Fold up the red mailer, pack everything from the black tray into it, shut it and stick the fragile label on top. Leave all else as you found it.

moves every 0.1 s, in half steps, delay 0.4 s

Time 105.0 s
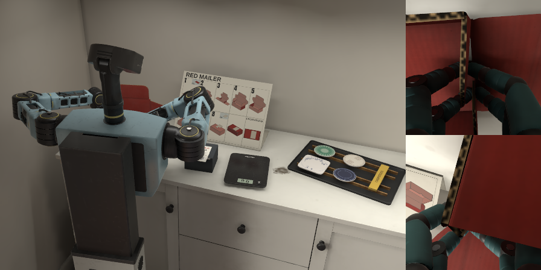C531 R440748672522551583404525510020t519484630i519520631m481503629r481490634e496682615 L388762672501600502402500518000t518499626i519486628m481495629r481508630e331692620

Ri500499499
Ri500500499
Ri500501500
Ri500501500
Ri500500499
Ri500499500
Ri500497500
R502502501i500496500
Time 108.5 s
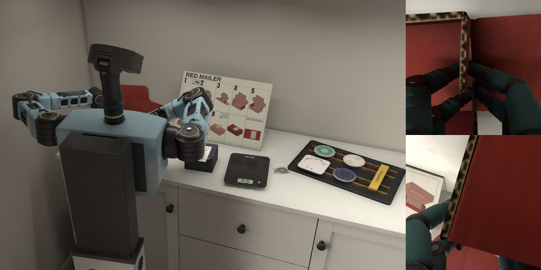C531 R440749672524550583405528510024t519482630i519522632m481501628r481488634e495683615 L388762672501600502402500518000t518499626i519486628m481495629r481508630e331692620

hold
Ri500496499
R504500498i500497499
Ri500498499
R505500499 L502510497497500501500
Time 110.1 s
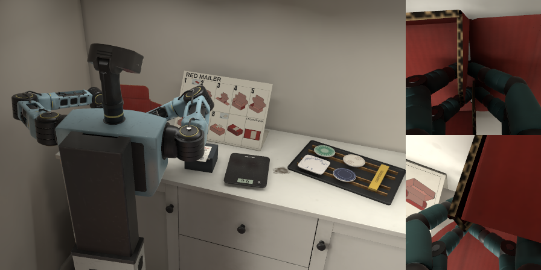C531 R441748672524550583405529509024t519482630i519522631m481501628r481489634e496682615 L387762672502600502402501518000t518499626i519485628m481495629r481507630e331692619

Rt500506500
Rt500506500
Rt500506499
Rt500502499i500496499m500496498r500507497
Rt500506497i500487496m500489495r500514494
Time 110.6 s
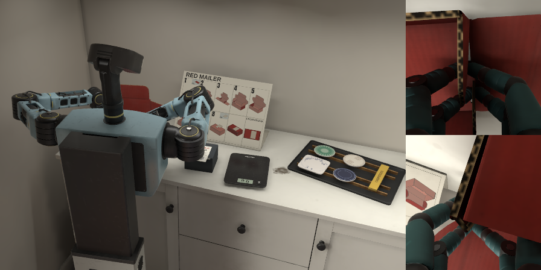C531 R441748672524550583405529509021t519486631i519523632m481505631r481492633e496682615 L388762672501600502402501518000t518499626i519485628m481495629r481507630e331692619

Rt500510495i500480493m500482491r500520490
Rm500483491
Rt500505498i500493498m500488495r500513494
Rt500505498m500488494r500514493
Rt500504499i500499500m500490496r500512495
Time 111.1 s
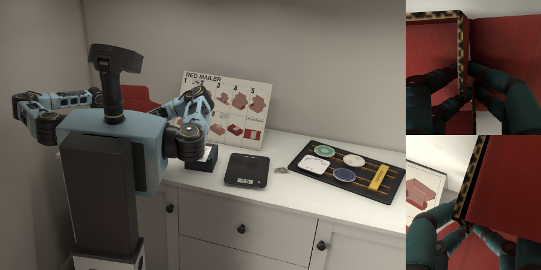C531 R441748672524550583405529509014t519490631i519521631m481505631r481494632e496682615 L388762672501600502402501518000t518499626i519485628m481495629r481507630e331692619

R496500500501500494500t500504498i500498499m500489495r500513494
R493502500501500487500t500505498i500496499
R491506499499500486500m500488494r500514493
R493510500t500507497i500494498m500486493r500516492
R496514500t500509496i500493498m500484492r500518491
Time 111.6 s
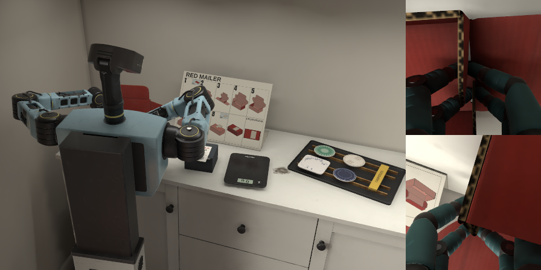C531 R441748672524550583405530509008t519492630i519516630m481505632r481494632e496682615 L388762672501600502402501518000t518499626i519485628m481495629r481507630e331692619

R498516499t500511495i500492497m500482491r500520490
R497516498t500512494i500491497m500480489r500521488
R497516498t500513493m500479488r500522487
R497516498t500513494
Rt500511495i500489495r500523487
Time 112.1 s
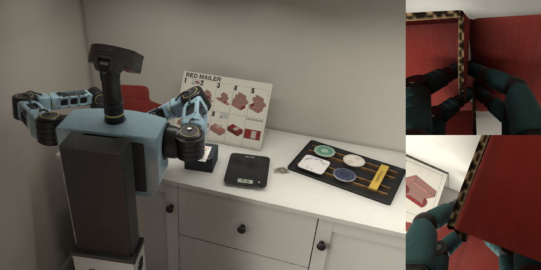C531 R441748672527549583407536509007t519491630i519514629m481505631r481494632e493682615 L388762672501600502402501518000t518499626i519485628m481495629r481507630e331692619

hold
Ri500489495
R498516499
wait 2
R498518499
R497522498
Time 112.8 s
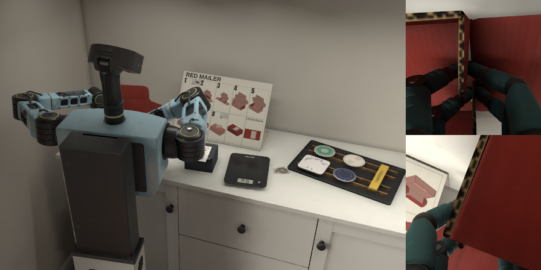C531 R441749672527547584407536510005t518491630i519512628m481504631r481493632e492683615 L388762672501600502402501518000t518499626i519485628m481495629r481507630e331693619

R497524498
R498528499
R498528499
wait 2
Ri500491496m500482490r500524487
Rt500511495i500492497m500483490r500523488
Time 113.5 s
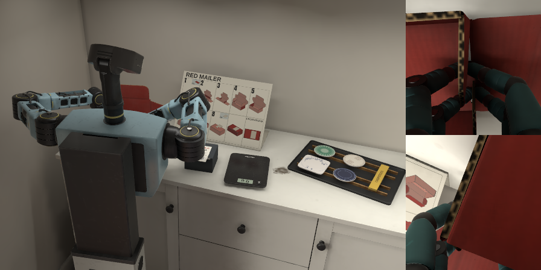C531 R441749672527546584407536510005t518491630i519511628m481503631r481493633e492683615 L388762672501600502402501518000t518499626i519485628m481495629r481507630e331693620

hold
R500528500i500493497m500484491r500522489
R500530500t500511496
Rm500485492
Rt500510496r500522489
R500530500i500494498
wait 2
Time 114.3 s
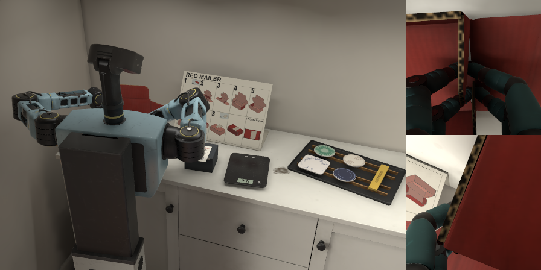C531 R440749672527546585408537510005t518490631i519511628m481503631r481492633e492684615 L388762672501600503402501518000t518499626i519485628m481495629r481507630e331693620

Rt500501500i500503499m500501500r500501500
Rt500501500m500501500r500501500
Rt500501500r500501500
R502522501i500502499
Ri500502499
Ri500502499m500499500
Ri500502499r500509498
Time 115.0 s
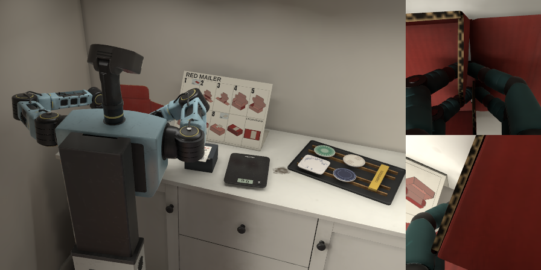C531 R440751672527547584407536510010t518488632i519514627m481502630r481484635e491684615 L388762672501600502402501518000t518499626i519485628m481495629r481507630e331693620

hold
hold
hold
hold
R499506502504498505500t500501500i500503501r500505499
